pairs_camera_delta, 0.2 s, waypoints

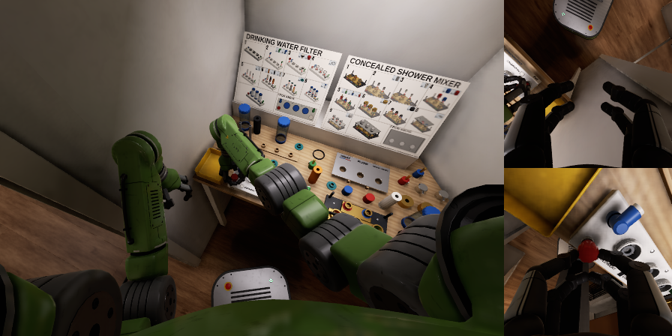R -67 49 860, 9 70 71, 93 -32 19, 26, tips 18 -20 147, 18 22 147, -18 7 142, -18 -6 142. L -246 93 667, 0 51 86, -88 40 -24, 42, tips 18 29 147, 18 -29 147, -18 -29 147, -18 30 147. Base. Camera 838, 0 -51 -86

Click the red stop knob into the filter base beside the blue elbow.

R: position x=+0 y=+0 z=+0 rotation rx=+0.1 ry=+0.2 rz=+0.4 grip=-14 thumb thumb_x=+0 thumb_y=+15 thumb_z=-5 index index_x=+0 index_y=-21 index_z=-7 middle middle_x=+0 middle_y=-5 middle_z=-2 ring ring_x=+0 ring_y=+5 ring_z=-2 | L: position x=+0 y=+0 z=+1 rotation rx=+0.0 ry=+0.1 rz=+0.2 grip=+1 thumb thumb_x=+0 thumb_y=+0 thumb_z=+0 index index_x=+0 index_y=+0 index_z=+0 middle middle_x=+0 middle_y=-1 middle_z=+0 ring ring_x=+0 ring_y=+0 ring_z=+0 | base forward=+0 left=+0 turn_left=+0.0
